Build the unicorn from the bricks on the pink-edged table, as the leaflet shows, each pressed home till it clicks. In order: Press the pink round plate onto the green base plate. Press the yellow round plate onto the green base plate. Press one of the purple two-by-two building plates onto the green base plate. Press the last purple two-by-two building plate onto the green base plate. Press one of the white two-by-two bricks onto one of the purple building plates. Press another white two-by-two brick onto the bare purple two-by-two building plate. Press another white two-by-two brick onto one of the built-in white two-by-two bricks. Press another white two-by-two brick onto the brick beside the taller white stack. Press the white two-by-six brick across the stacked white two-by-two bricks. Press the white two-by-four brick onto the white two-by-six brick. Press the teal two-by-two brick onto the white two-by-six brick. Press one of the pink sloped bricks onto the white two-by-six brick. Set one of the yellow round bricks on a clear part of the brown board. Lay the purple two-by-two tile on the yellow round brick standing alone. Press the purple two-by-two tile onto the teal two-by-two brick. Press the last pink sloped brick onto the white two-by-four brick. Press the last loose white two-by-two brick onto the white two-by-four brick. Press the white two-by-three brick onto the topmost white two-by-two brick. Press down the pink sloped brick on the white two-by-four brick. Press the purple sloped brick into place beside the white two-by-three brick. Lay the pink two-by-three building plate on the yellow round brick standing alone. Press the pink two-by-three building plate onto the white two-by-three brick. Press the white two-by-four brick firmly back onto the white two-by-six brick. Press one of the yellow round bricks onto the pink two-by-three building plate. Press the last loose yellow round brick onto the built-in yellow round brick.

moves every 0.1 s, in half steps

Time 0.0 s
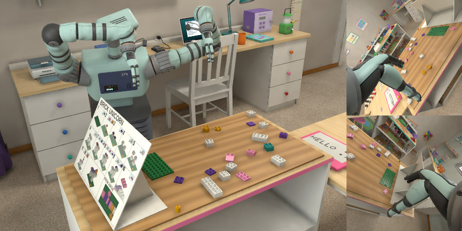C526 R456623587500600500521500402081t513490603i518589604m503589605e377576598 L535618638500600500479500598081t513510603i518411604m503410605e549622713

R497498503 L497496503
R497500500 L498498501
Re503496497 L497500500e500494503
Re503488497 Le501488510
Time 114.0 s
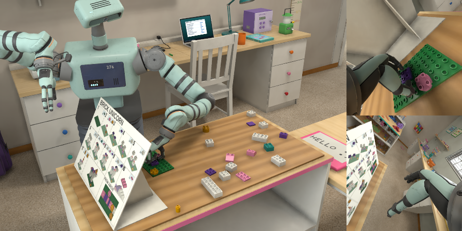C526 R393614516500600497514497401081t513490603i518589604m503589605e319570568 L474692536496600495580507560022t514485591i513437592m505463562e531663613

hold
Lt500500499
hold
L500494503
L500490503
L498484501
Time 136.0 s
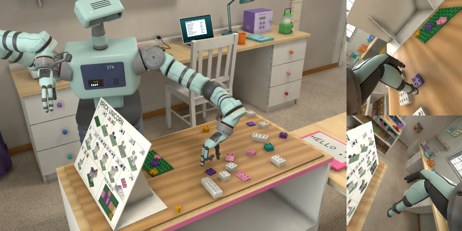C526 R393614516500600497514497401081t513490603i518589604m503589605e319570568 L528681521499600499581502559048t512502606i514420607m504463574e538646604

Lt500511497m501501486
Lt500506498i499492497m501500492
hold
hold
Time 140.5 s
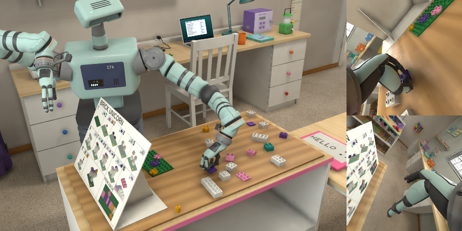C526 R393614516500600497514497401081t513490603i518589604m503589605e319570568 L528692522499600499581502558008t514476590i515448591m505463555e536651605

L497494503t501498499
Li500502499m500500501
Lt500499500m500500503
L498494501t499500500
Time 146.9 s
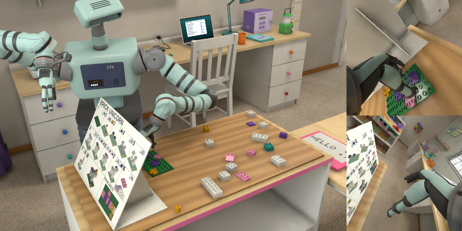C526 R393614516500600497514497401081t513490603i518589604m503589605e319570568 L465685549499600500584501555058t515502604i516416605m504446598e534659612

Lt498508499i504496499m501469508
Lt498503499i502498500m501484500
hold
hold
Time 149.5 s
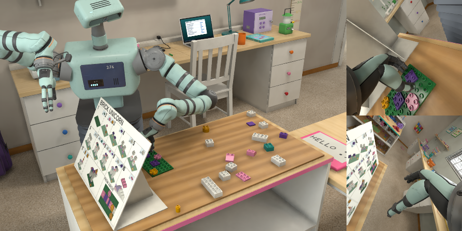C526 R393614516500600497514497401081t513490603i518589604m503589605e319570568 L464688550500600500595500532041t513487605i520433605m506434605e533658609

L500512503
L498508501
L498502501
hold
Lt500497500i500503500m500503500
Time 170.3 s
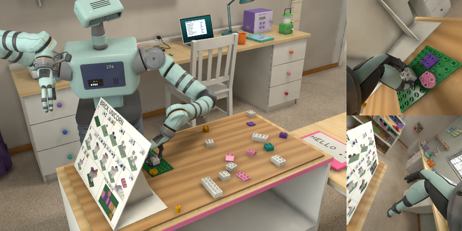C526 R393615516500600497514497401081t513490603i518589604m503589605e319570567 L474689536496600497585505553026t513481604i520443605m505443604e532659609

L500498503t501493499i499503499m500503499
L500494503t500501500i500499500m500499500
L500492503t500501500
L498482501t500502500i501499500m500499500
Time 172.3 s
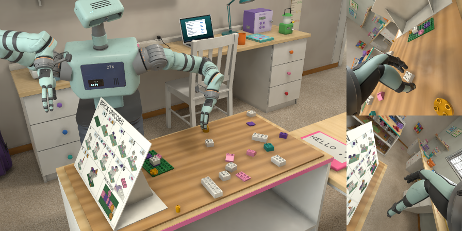C526 R393614516500600497514497401081t513490603i518589604m503589605e319570568 L531677585498600496527504596041t513488604i520434605m505434605e535642678

L582500572502462499500
L583500574502462499500
L580500574502464499500
L580500574503464497500
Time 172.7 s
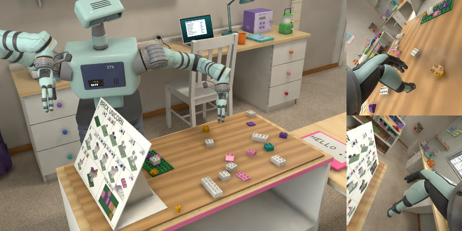C526 R393614516500600497514497401081t513490603i518589604m503589605e319570567 L549677600499600496499504600041t513488604i520434605m505434605e526641691

L582500572502464499500e469500529
L582502572502464499500e471504524
L580504574502466499500e477500519
L580504574502468499500e485498513
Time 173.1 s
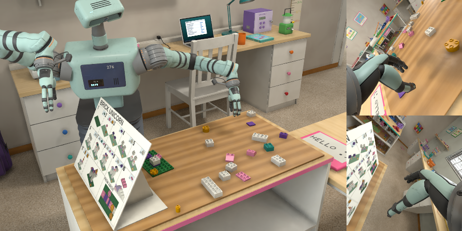C526 R393614516500600497514497401081t513490603i518589604m503589605e319570567 L567678615500600497474503597041t513488604i520434605m505434605e519641697

L580502574502468499500e491498508
L580504574502470499500e494504502
L579506572502474499500
L571508566502478499500
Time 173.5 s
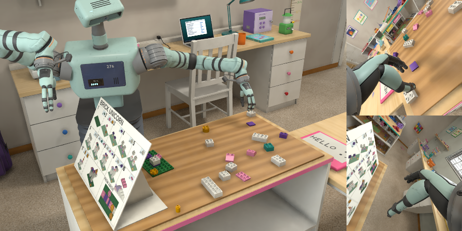C526 R393614516500600497514497401081t513490603i518589604m503589605e319570567 L582678629501600497457503590041t513488604i520434605m505434605e518641698

L559510555502482499500
L539508537502488499500
L519508523502494499500
L507504512
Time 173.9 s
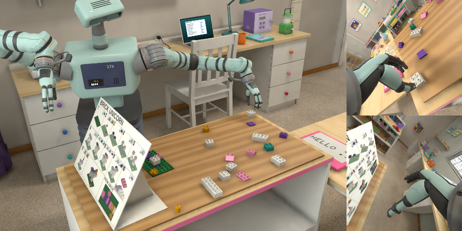C526 R393614516500600497514497401081t513490603i518589604m503589605e319570567 L592681637501600498449502586041t513488604i520434605m505434605e519642697

hold
hold
hold
L495510504
L493522504500502500500
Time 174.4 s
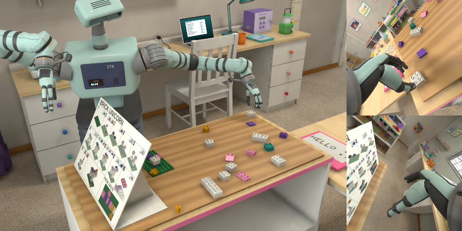C526 R393614516500600497514497401081t513490603i518589604m503589605e319570567 L592682637501600498449502586041t513488604i520434605m505434605e519643697

L494532505500504500500
L495538504
L497528503499502498500
L496516501
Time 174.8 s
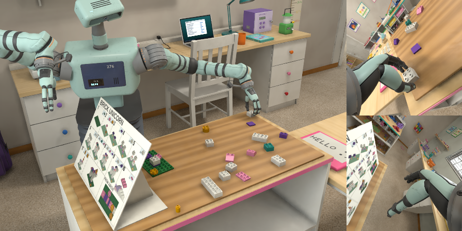C526 R393614516500600497514497401081t513490603i518589604m503589605e319570567 L591690638501600497451503587041t513488604i520434605m505434605e518647695

L497506503
hold
hold
Lt500497500i500503500m500502500
Lt500491500i500508500m500508500
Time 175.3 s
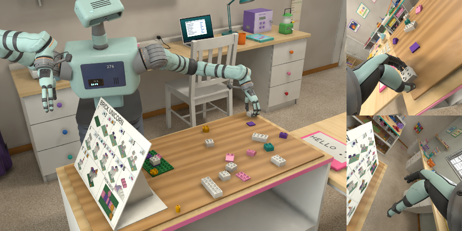C526 R393614516500600497514497401081t513490603i518589604m503589605e319570567 L591691638501600497451503587039t513486604i520436605m505435605e517648695

Lt500498500i500501500m500501500
Lt500494500i499502500m500502500
Lt500497500i500503500m500503500
Lt500496500
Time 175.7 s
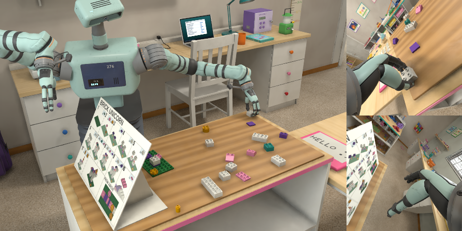C526 R393614516500600497514497401081t513490603i518589604m503589605e319570567 L591691638501600497451503587030t513481605i520440605m505439605e517648695

Lt500501500i500502500m500505500
Lt500496499m501500500
Lt501492498i499502499m500501499
hold
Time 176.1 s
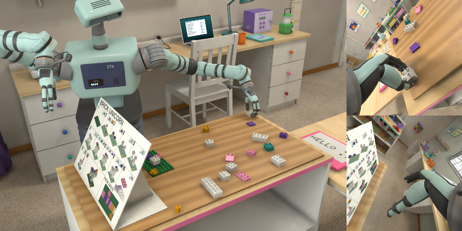C526 R393614516500600497514497401081t513490603i518589604m503589605e319570567 L591691638501600497451503587028t513481604i520440605m505439605e517648695

Li500503500m500503499
Lt500494499
hold
L498492501
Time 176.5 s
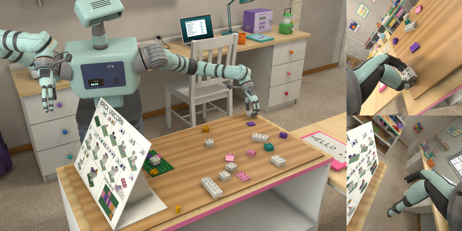C526 R393614516500600497514497401081t513490603i518589604m503589605e319570567 L591691638501600497451503587028t513480604i520440606m506439605e517648695

L498486501
L498476501
L498466501
L498458501
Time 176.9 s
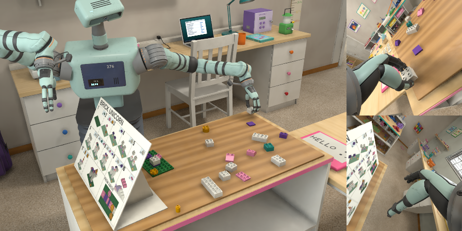C526 R393614516500600497514497401081t513490603i518589604m503589605e319570567 L591686638501600498451503587028t513480604i520440606m506439605e518645696

L498456501
L498468501
L498482501
hold
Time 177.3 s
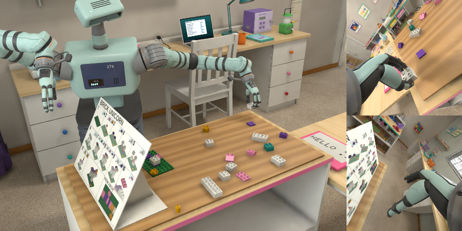C526 R393614516500600497514497401081t513490603i518589604m503589605e319570567 L591680638501600498451503587028t513480604i520440606m506439605e519641698

hold
hold
B498503496
B493511484
B487522467
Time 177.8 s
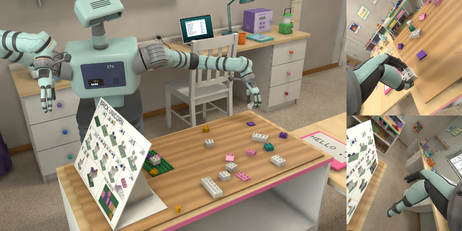C526 R391615517501600498512498401081t513490603i518589604m503589605e320570571 L592680635502600498453503588028t513480604i520440606m506439605e522641697

B480532453
L506504508 B476540443
B474545436
B474545435
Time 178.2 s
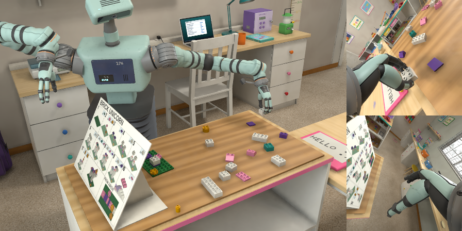C526 R386614536500600497495497400081t513490603i518589604m503589605e323570599 L603680618501600497468503595028t513480604i520440606m506439605e544641690

B476541441
L495496497502500499500t502494499i499504499 B480533451
L493492498 B485524464
B492513481
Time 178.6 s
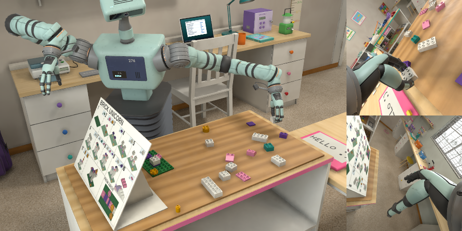C526 R384614551499600497480497402081t513490603i518589604m503589605e330570624 L611681600500600498483502598028t514480604i520440605m506440605e562641680

hold
hold
L497496500
hold
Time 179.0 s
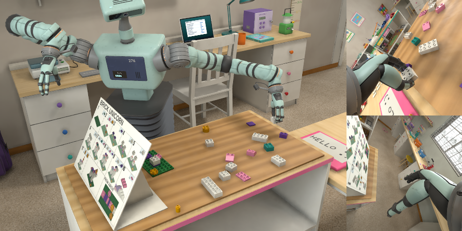C526 R382615552500600497479497402081t513490603i518589604m503589605e331570626 L610680598501600498484502599028t514481604i520440605m506440605e563641679

Lt499494499
hold
hold
hold
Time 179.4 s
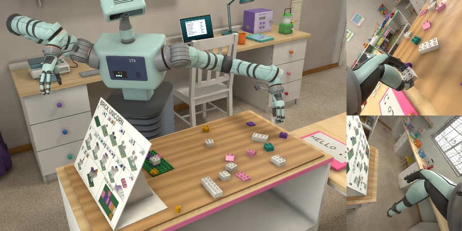C526 R383614552499600497479497402081t513490603i518589604m503589605e331570625 L611681598501600498484503599028t513481604i520440605m506440605e563641679

L482494497500502500500
L465494490500506500500
L441492482500510500500
L416490474498514501500
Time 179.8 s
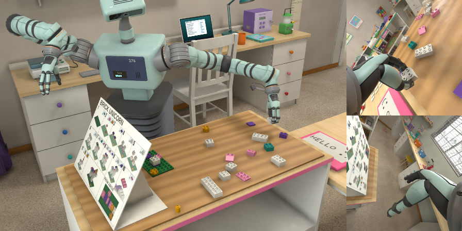C526 R383614552499600497479497402081t513490603i518589604m503589605e331570625 L603680596501600498488502599028t513481604i520440605m506440605e562641681

L405490470498518501500
L401490469498520501500
L398490468498522501500e500506494
L399490467500522503500
